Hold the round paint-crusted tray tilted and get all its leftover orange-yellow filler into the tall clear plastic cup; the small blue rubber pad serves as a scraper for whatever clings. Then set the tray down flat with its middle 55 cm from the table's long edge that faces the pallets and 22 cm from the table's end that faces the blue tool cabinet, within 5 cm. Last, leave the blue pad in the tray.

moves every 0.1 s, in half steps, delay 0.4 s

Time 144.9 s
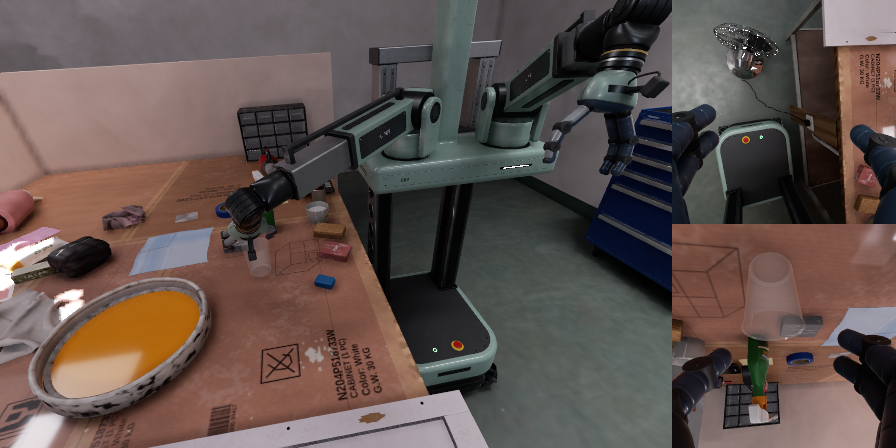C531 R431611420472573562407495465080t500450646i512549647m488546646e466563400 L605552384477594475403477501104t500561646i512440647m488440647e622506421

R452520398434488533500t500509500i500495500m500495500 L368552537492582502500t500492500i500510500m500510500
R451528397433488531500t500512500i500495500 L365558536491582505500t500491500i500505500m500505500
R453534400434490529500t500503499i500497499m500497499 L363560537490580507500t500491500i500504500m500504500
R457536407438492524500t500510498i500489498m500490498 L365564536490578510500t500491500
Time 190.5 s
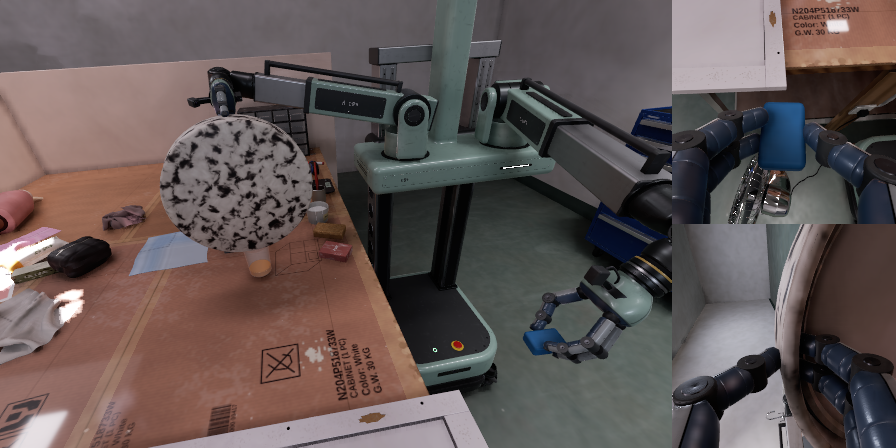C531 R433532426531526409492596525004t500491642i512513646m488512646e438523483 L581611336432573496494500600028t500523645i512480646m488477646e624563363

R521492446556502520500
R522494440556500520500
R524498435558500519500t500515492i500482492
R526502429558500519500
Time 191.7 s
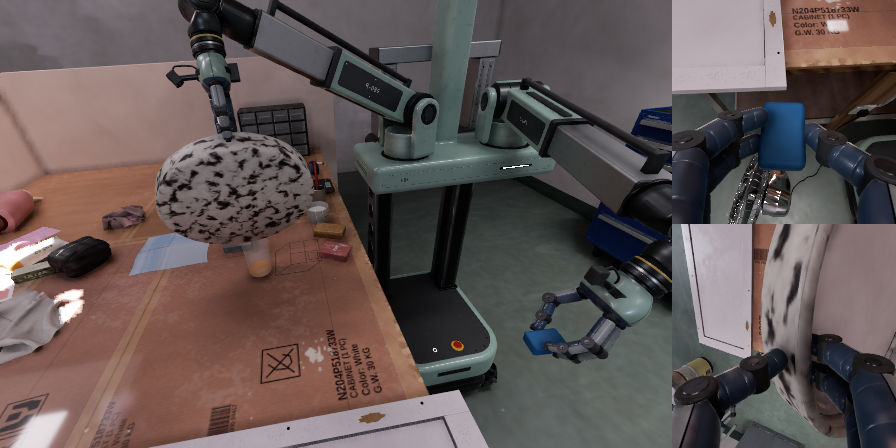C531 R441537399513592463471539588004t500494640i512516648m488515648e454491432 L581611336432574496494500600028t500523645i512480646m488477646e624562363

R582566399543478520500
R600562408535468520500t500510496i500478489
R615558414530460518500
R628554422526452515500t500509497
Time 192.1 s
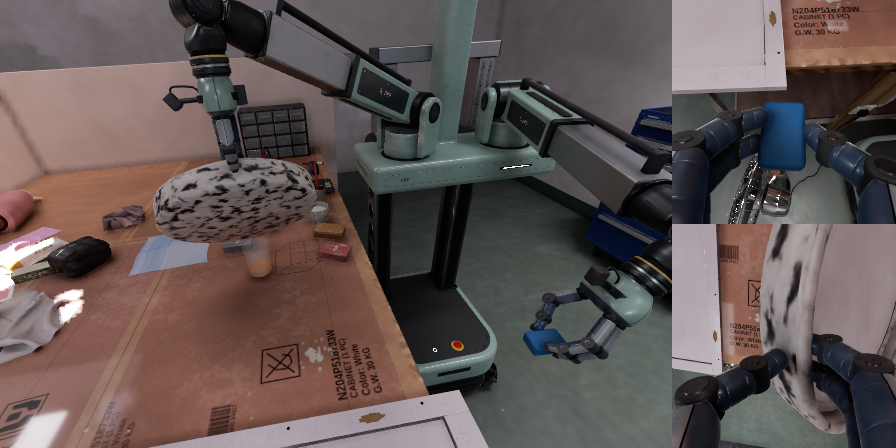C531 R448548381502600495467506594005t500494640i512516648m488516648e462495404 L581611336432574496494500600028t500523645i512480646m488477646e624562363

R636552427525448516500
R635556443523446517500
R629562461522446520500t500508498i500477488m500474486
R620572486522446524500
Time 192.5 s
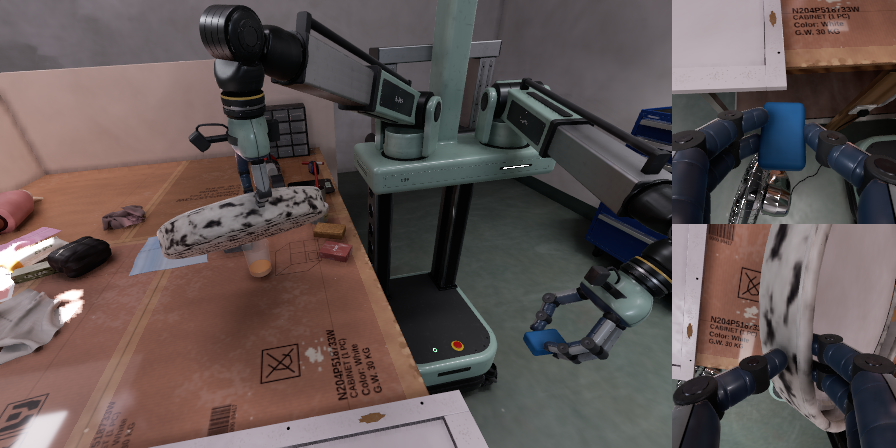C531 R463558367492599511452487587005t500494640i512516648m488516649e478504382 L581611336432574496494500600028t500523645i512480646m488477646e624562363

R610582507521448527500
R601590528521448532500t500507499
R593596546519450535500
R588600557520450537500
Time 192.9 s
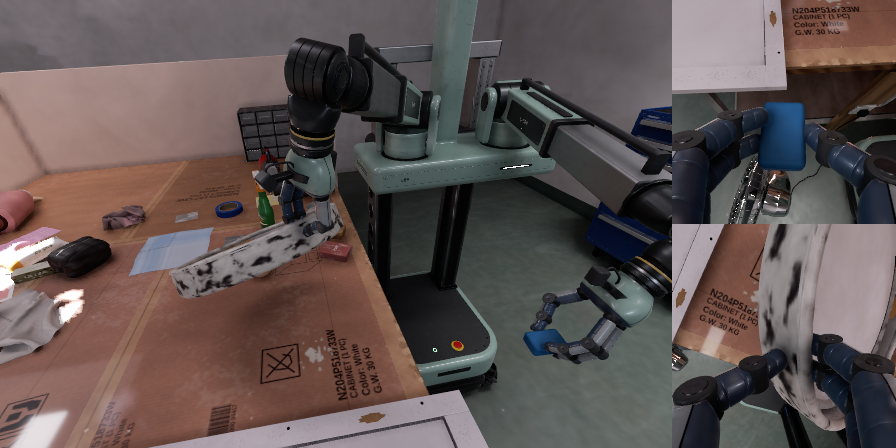C531 R482568358481597517431475568005t500494640i512516648m488516649e500513371 L581611336432573496494500600028t500523645i512480646m488477646e624562363

R586602563518452538500m500473485
R581604563517452536500
R578604560516456534500t500506500i500477487
R568604554514460531500
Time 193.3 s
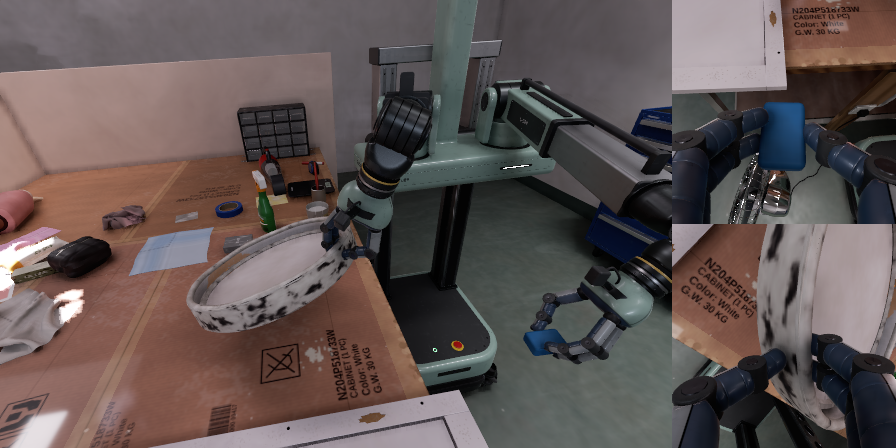C531 R497583362463591517420459545006t500493640i512516648m488516649e522528374 L581611336432573496494500600028t500523645i512480646m488477646e624563363

R556602545511468528500
R541602535508476523500
R528600523505484518500t500506500m500472484
R516594514
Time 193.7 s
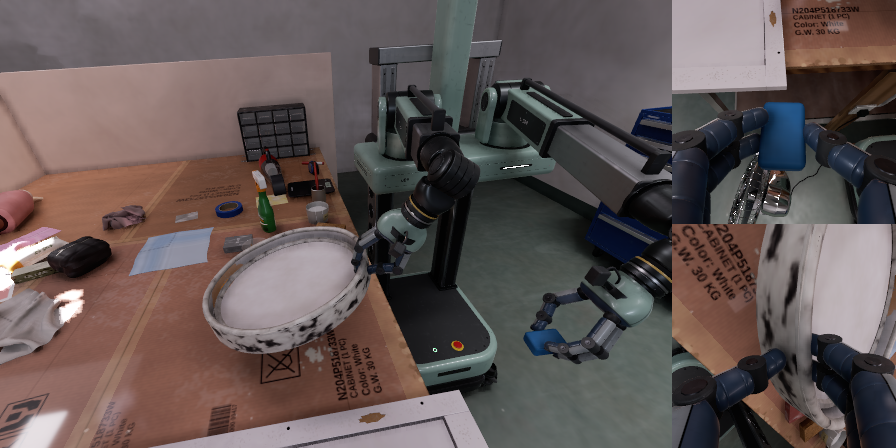C531 R509600371445583513420444521006t500493640i512516648m488516649e541546387 L581611336432573496494500600028t500523645i512480646m488477646e624562363

R509588509501496511500
R505578504
R504572503
R503564501
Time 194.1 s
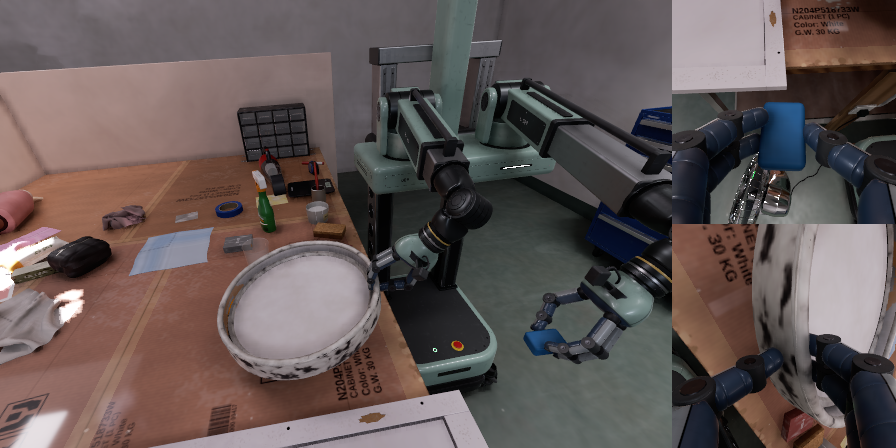C531 R515617376437578508423437508007t500491641i512514647m488516648e551562395 L581611336432573496494500600028t500523645i512480646m488477646e624562363

R501556502t500509499i500477487
R501548502498500510500
R501542502
R503534501t500510497m500472483
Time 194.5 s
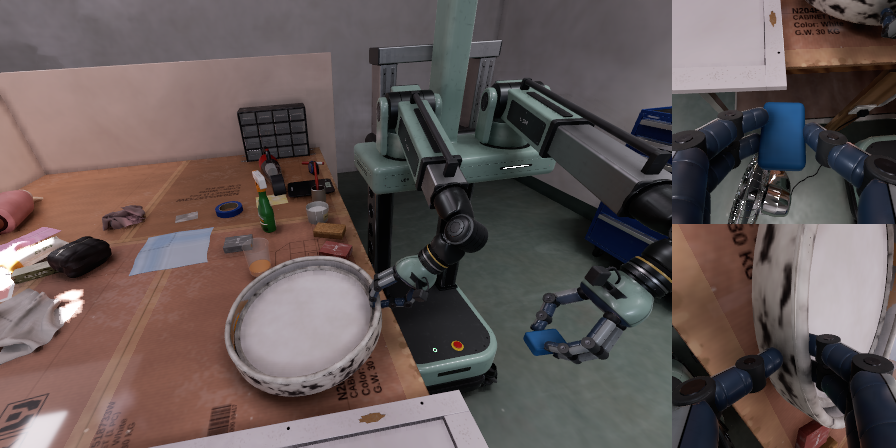C531 R516630376437577507423436507007t500490642i512514647m488516648e553573396 L581611336432573496494500600028t500523645i512480646m488477646e624563363

R503526501
R501518502
R501510502
hold
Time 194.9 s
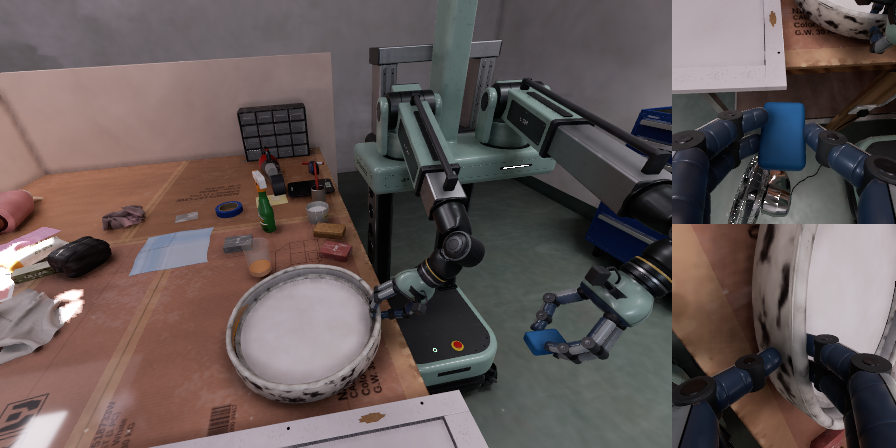C531 R516638376436576507424435508007t500489643i512513647m488514648e553581395 L581611336432573496494500600028t500523645i512480646m488477646e624563363

hold
hold
hold
R503494501501500506500
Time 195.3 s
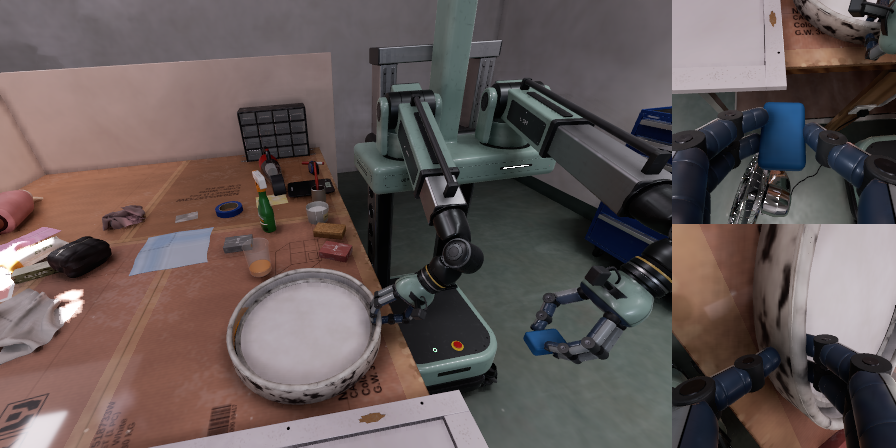C531 R516641377435576507425435508006t500489643i512512646m488513647e554585395 L581611336432573496494500600028t500523645i512480646m488477646e624563363

hold
hold
R500494500501500506500
R503494501
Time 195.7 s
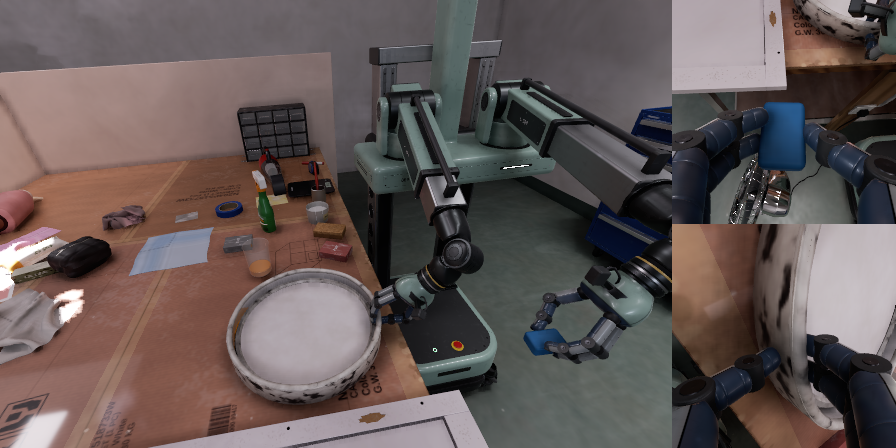C531 R516641377435576506425435508006t500489642i512512646m488513647e554585395 L581611336432573496494500600028t500523645i512480646m488477646e624563363

hold
R503494501501500506500
hold
R500498500500500500500i500481489m500476486
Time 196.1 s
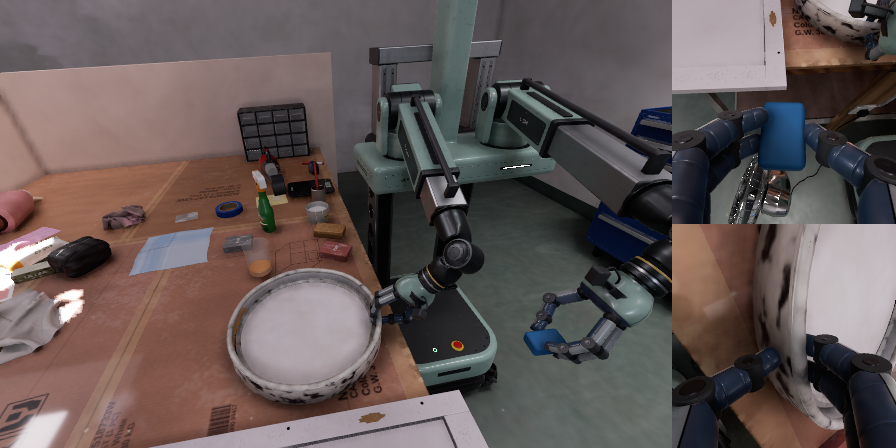C531 R516641376434575506425434508007t500489643i512512646m488513647e554585395 L581611336432573496494500600028t500523645i512480646m488477646e624563363

R498500501501500497500t500505499i500491496m500488495
R498502501500500496500t500499500i500501500m500501500
Rt500497500i500503500m500503500
Rt500495501i500505500m500504500
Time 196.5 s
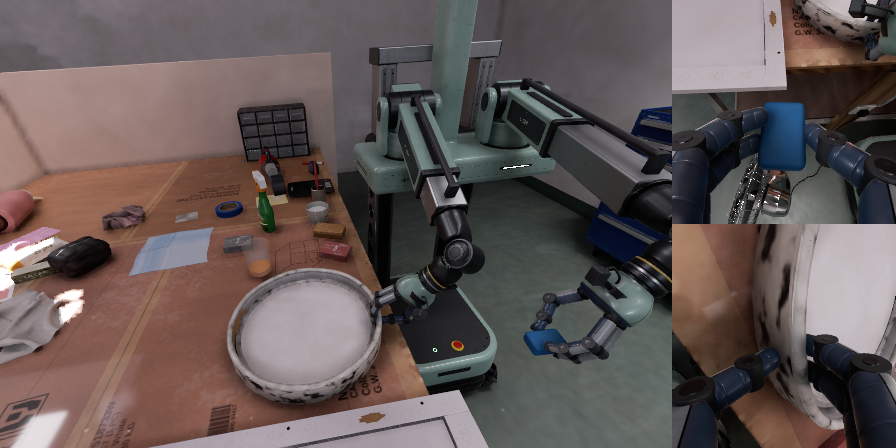C531 R516641376434575506425434508007t500489643i512512646m488513647e554585395 L581611336432573496494500600028t500523645i512480646m488477646e624563363

R498502501t500483502i500514499m500515498
Rt500470503i500525499m500526498
R500500500t500458501i500529501m500533499
Rt500462501i500536500m500535500
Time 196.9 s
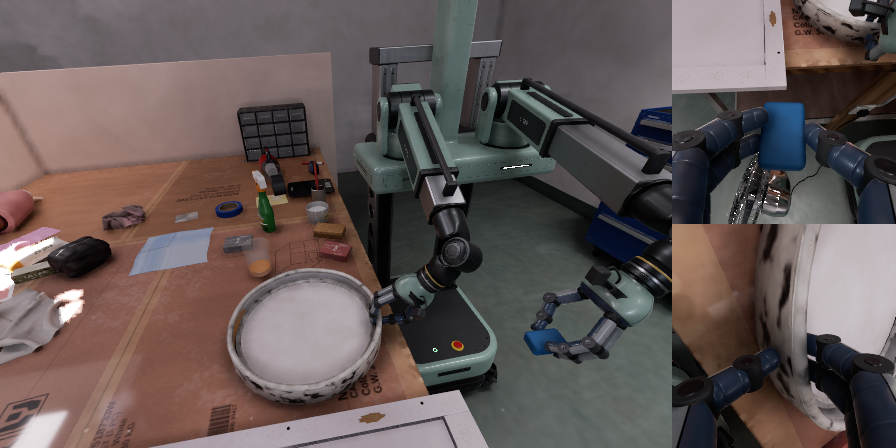C531 R516642376436577506424436508010t500488642i512515647m488516648e553584396 L581611336432573496494500600028t500523645i512480646m488477646e624563363

Rt500477500
Rt500476499i500516499m500513499 L500498500
Rt500474498
Rt500470497
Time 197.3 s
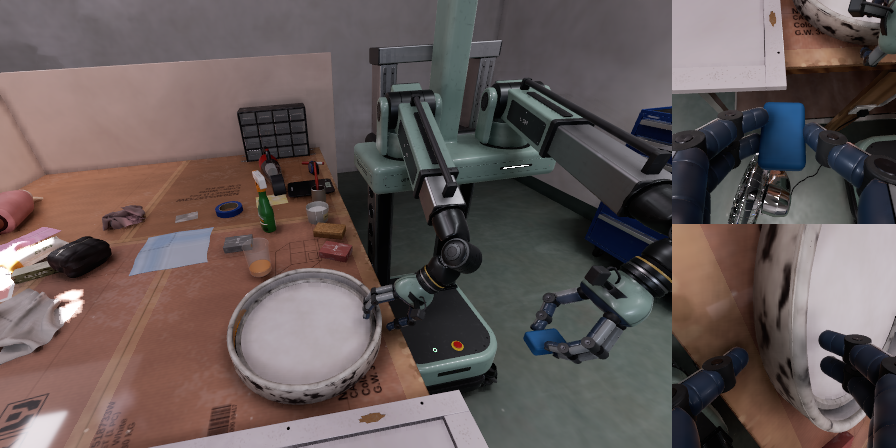C531 R515642377436576506424436508056t500463645i512535647m488537647e553585395 L581611336432573496494500600028t500523645i512480646m488477646e624563363

Rt500467495
Rt500464494
Rt500463492
Rt500462492
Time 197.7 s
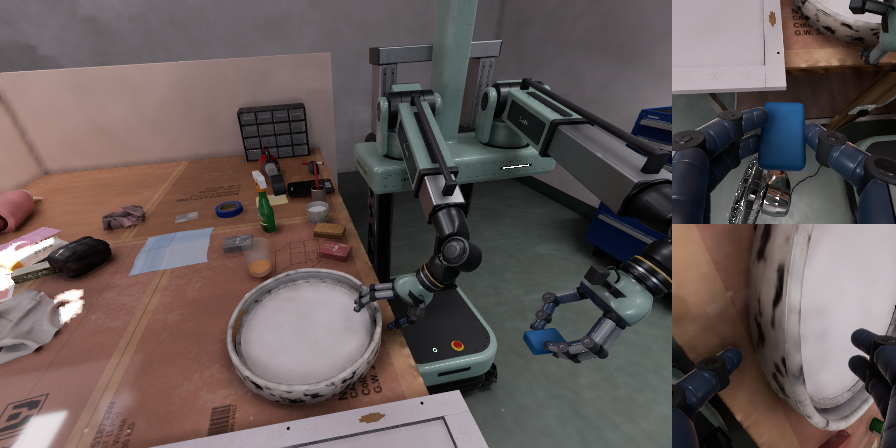C531 R515641377436576506424435508086t500457646i512560647m488561647e553584395 L581611336432573496494500600028t500523645i512480646m488477646e624563363

Rt500462491
Rt500462491
Rt500462490
Rt500462490
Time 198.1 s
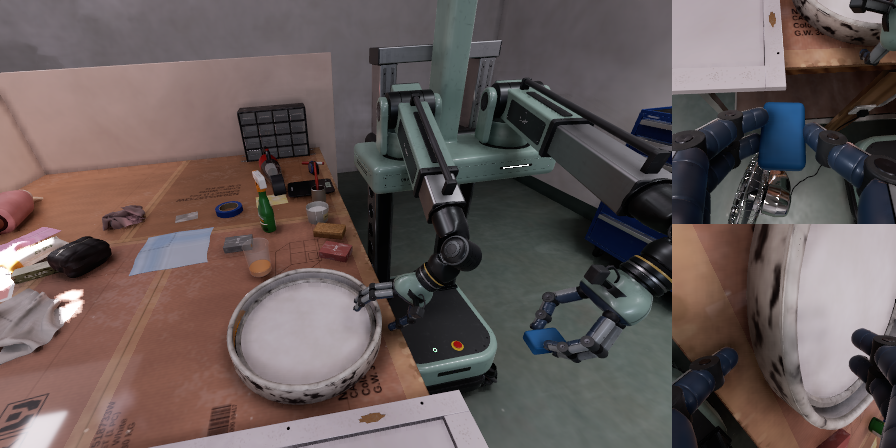C531 R515640377436576506424435508090t500453646i512560647m488561646e553583395 L581611336432573496494500600028t500523645i512480646m488477646e624563363

Rt500462490
Rt500462489
hold
Rt500462489
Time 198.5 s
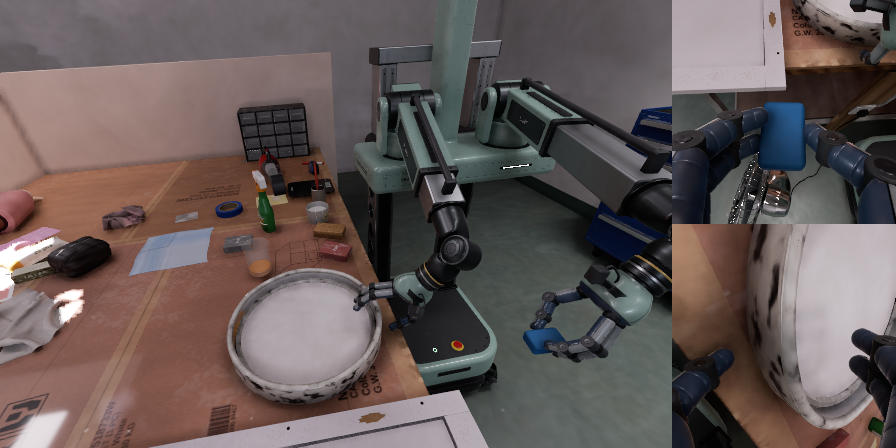C531 R515640377436576506424435508093t500451645i512560647m488561646e553583396 L581611336432573496494500600028t500523645i512480646m488477646e624563363

Rt500464490
hold
Rt500465491
Rt500466491
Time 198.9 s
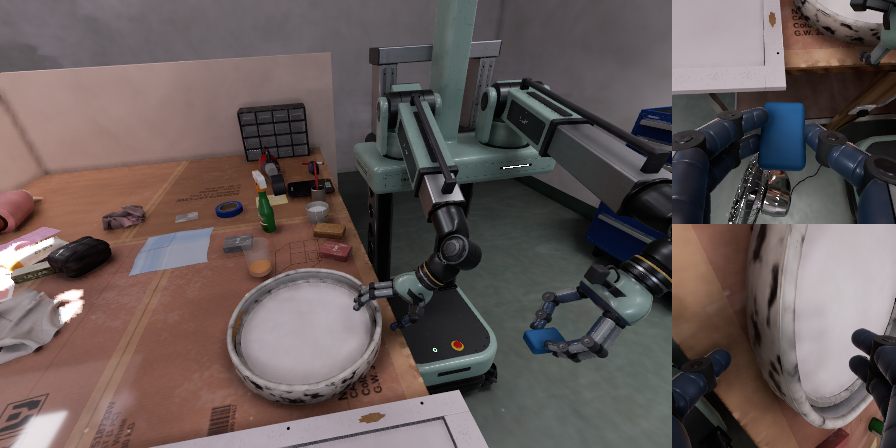C531 R515640377436576506424436508095t500449644i512560647m488561646e553583396 L581611336432573496494500600028t500523645i512480646m488477646e624563363

Rt500466492
Rt500467492
hold
hold
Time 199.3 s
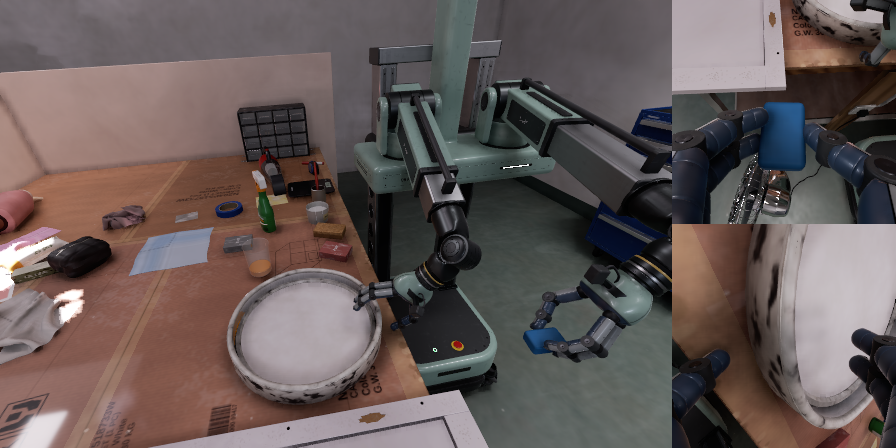C531 R515640377436577506424436508095t500448644i512560647m488561646e552583396 L581611336432573496494500600028t500523645i512480646m488477646e624562363

Rt500466492
Rt500467493
hold
Rt500469493
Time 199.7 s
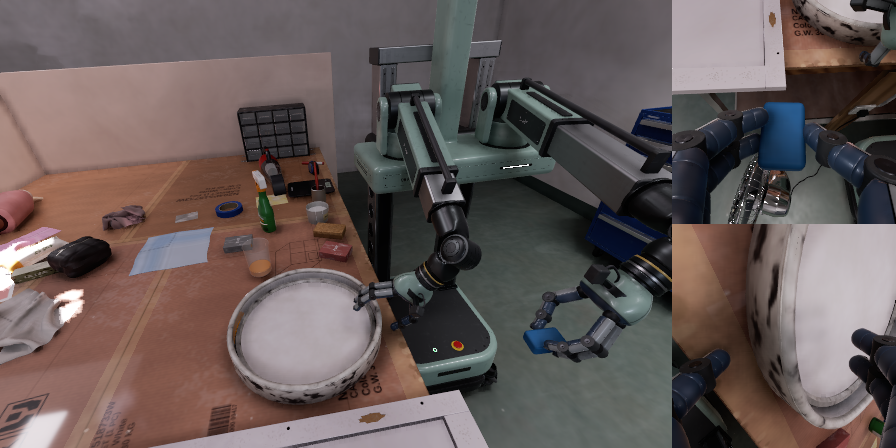C531 R515640377436577506424436508095t500448644i512560647m488561646e552583396 L581611336432573496494500600028t500523645i512480646m488477646e624562363

Rt500468493
hold
hold
Rt500468494
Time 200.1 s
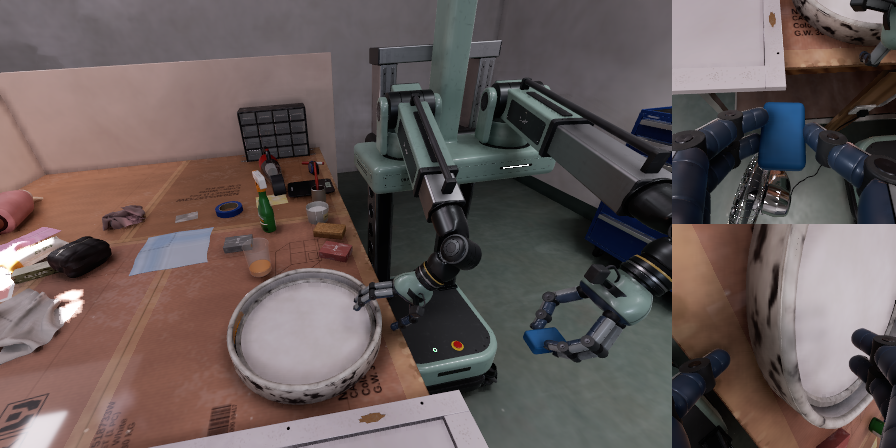C531 R515640377436577506424436508095t500448644i512560647m488561646e552583396 L581611336432573496494500600028t500523645i512480646m488477646e624562363

hold
Rt500467493
hold
Rt500466493
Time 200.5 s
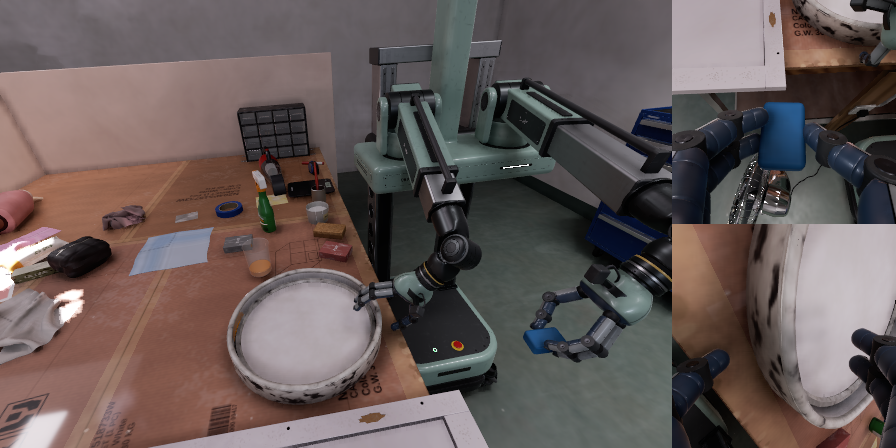C531 R515640377436577506424436508096t500448644i512560647m488561646e553583396 L581611336432573496494500600028t500523645i512480646m488477646e624562363

R506514499
R506510499t500465492
R508502498
R511490499t500464491
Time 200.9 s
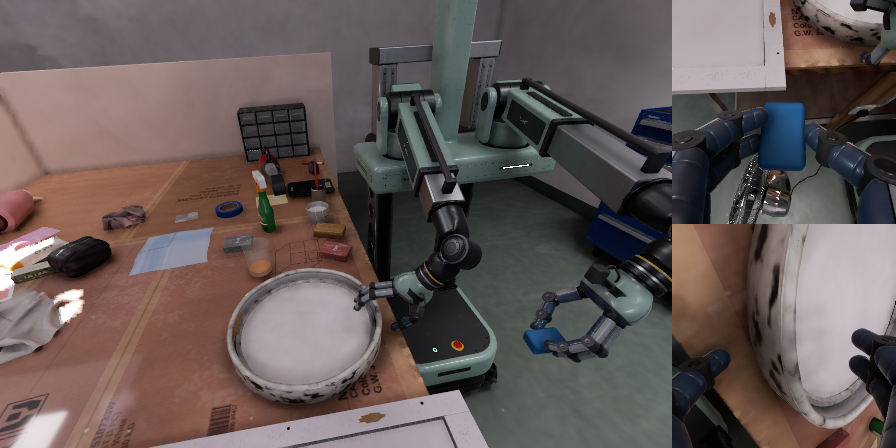C531 R515640377436577506424436508095t500448645i512560647m488561646e553583396 L581611336432573496494500600028t500523645i512480646m488477646e624562363

R512468498t500465490
R511448499t500469490
R504428503503500501500
R493410508504500500500t500512504
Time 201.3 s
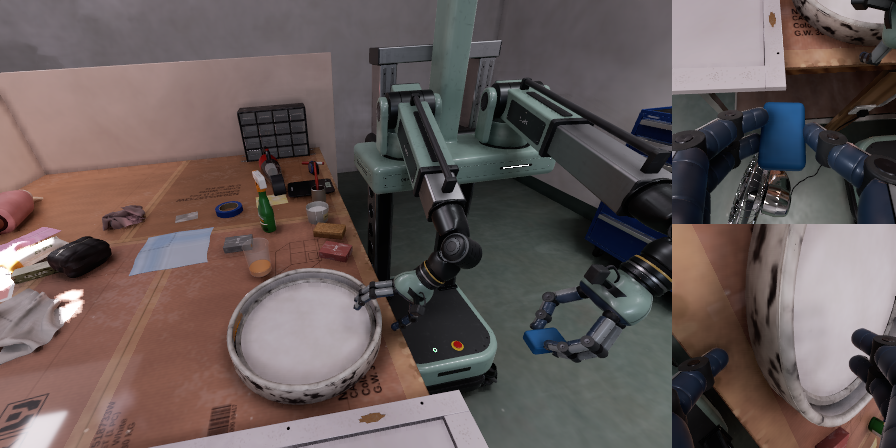C531 R515639377436577506424436508099t500444646i512560647m488561646e553582396 L581611336432573496494500600028t500523645i512480646m488477646e624562363

R474406519510500497500t500523508 L501498502
R451414531515500494500t500523508
R422428544525500491500
R397440557530500488500
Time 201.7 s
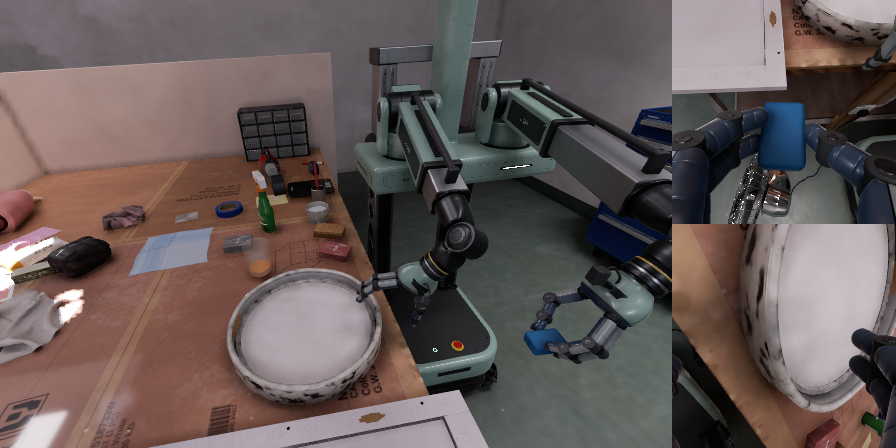C531 R517631376436577506424436508126t500412637i512560647m488561646e554577396 L581611336432573496494500600028t500523645i512480646m488477646e624562363

R378454568537500485500
R367462574538500482500t500501500
R360470577541498478500
R358474578541498478500
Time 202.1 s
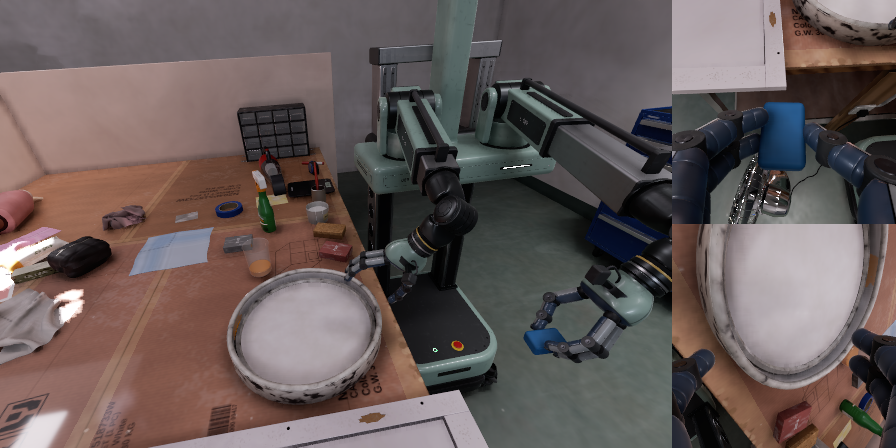C531 R509618381439578513421438502107t500436645i512561647m488561646e548566398 L581611336432573496494500600028t500523645i512480646m488477646e624562363

R356480579541498476500
R356482579542496473500
R355488580541496471500
R355492580542494468500
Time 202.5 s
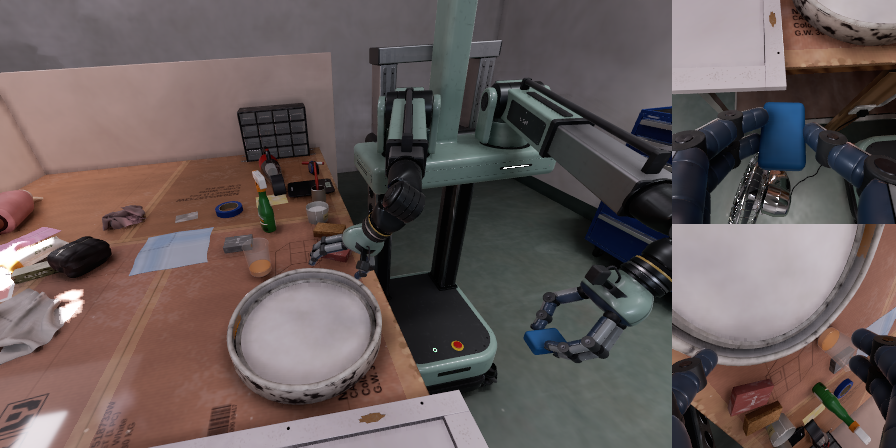C531 R489613393447580529415448490106t500438645i512561647m488561646e529560399 L581611336432573496494500600028t500523645i512480646m488477646e624562363

R355498580542492468500
R358502578539490468500
R369506573535490468500
R383506565531492470500
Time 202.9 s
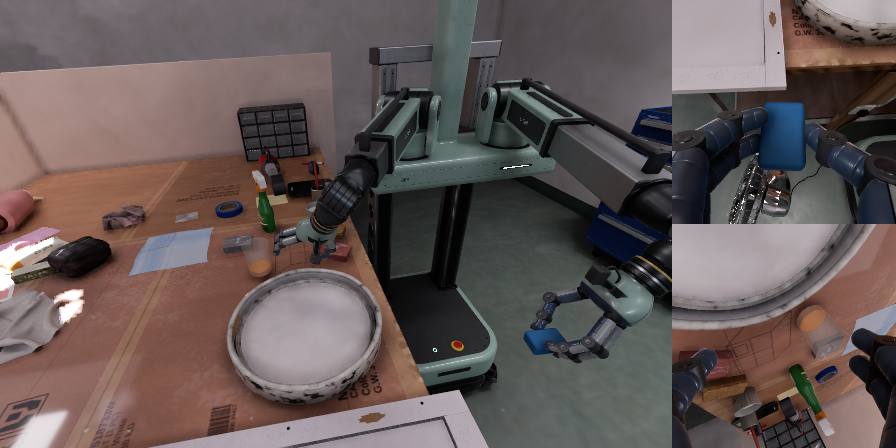C531 R466610405458579545409464479106t500438645i512561647m488561646e506558399 L581611336432573496494500600028t500523645i512480646m488477646e624562363

R408506552525492475500
R432504539519494481500
R459502524
R480500513506498494500
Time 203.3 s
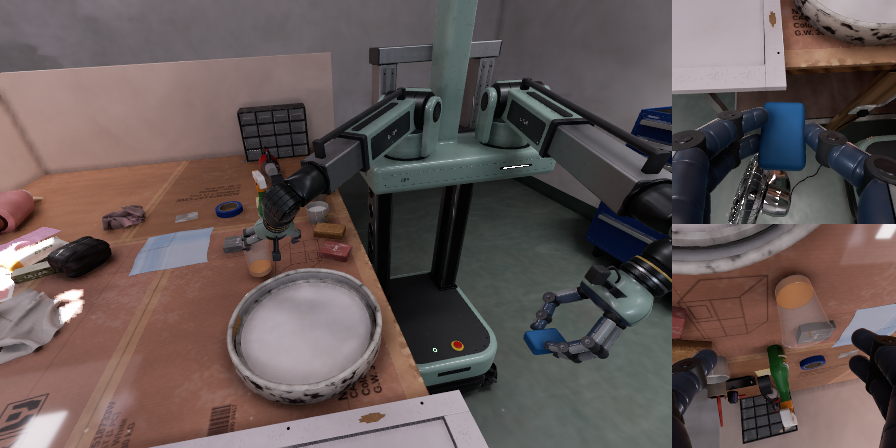C531 R445611417469574559406486469106t500438645i512561647m488561646e482561400 L581611336432573496494500600028t500523645i512480646m488477646e624562363

hold
hold
hold
hold
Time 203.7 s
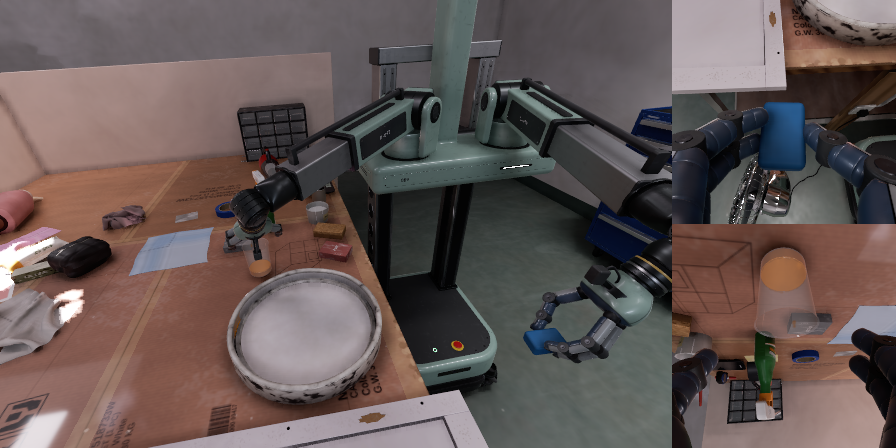C531 R434612423475571566406499466106t500438645i512561647m488561646e467564401 L581611336432573496494500600028t500523645i512480646m488477646e624562363

hold
hold
R500498500
hold
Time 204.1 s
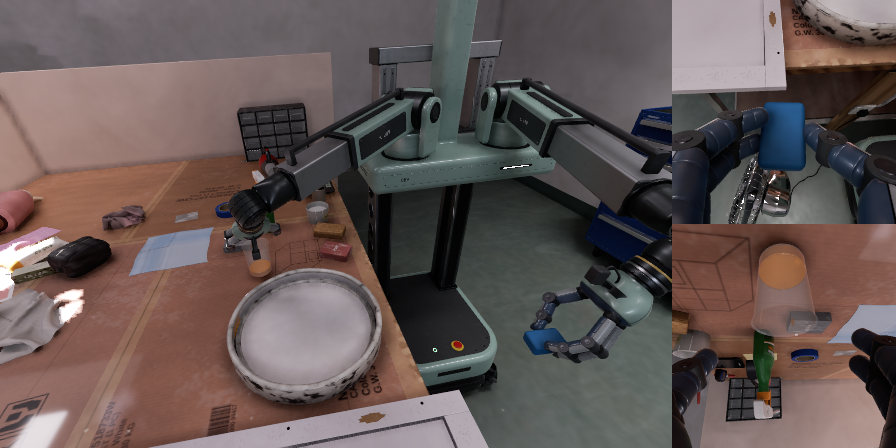C531 R434612424475571566406500465106t500438645i512561647m488561646e466564401 L581611336432573496494500600028t500523645i512480646m488477646e624562363

hold
hold
R500506504
R498516510
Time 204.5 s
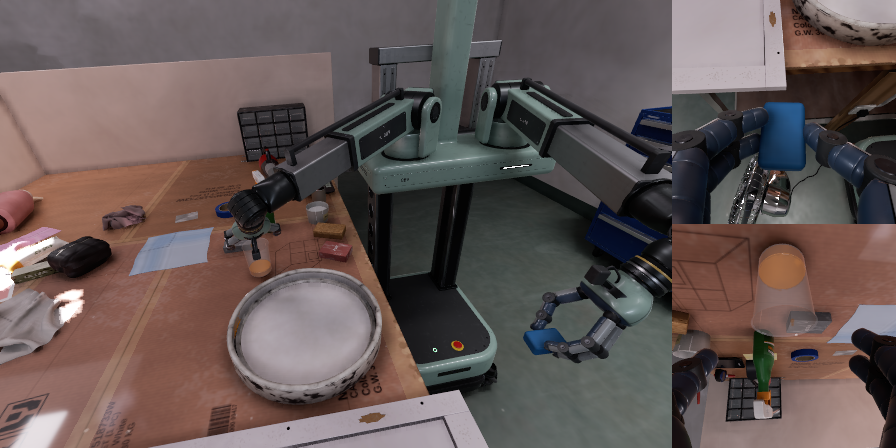C531 R434612424475571566406500465106t500438645i512561647m488561646e466564401 L581611336432573496494500600028t500523645i512480646m488477646e624562363

R494534519
R490550528
R487566534
R487572539
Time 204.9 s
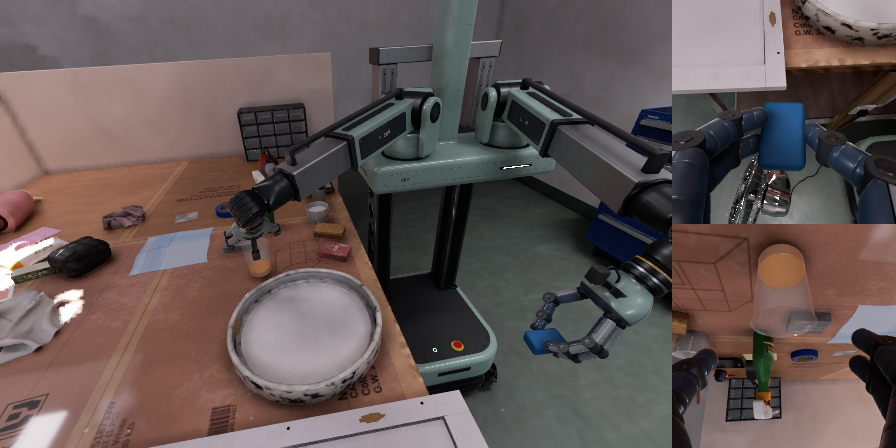C531 R434612424475571566406500465106t500438645i512561647m488561646e466564401 L581611336432573496494500600028t500523645i512480646m488477646e624562363

R489572538
R489566535
R491554530 Lm500522492
R493542522
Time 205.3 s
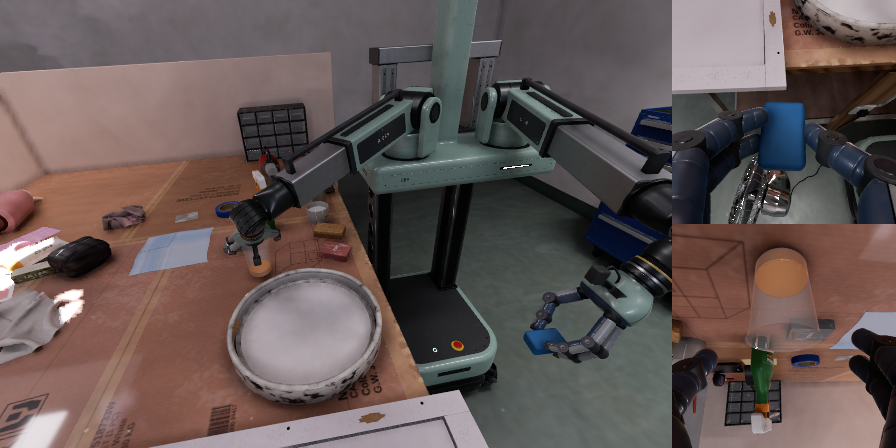C531 R432620428475570567406500465106t500438645i512561647m488561646e465570404 L581611336432573496494500600028t500523645i512480646m488477646e624562363

R497528515
R498518510
hold
R499502503
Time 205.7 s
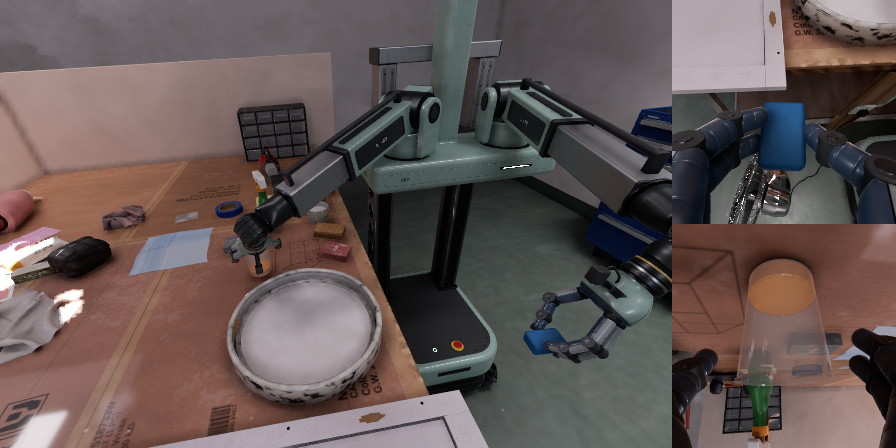C531 R430630433475570567406500465106t500438645i512561647m488561646e463579408 L581611336432573496494500600028t500523645i512480646m488476646e624562363

hold
hold
hold
Rt500506500i500494500m500494500
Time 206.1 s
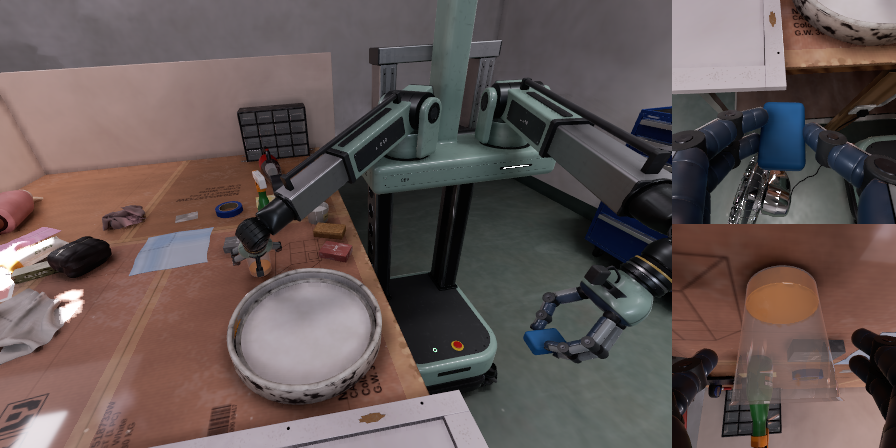C531 R430633435475571566406500465106t500438645i512561647m488561646e463582410 L581611336432573496494500600028t500523645i512480646m488476646e624562363

Rt500512500i500488500m500488500
Rm500487500
Rt500508500i500488500m500487500
Rt500505500i500488500m500487500
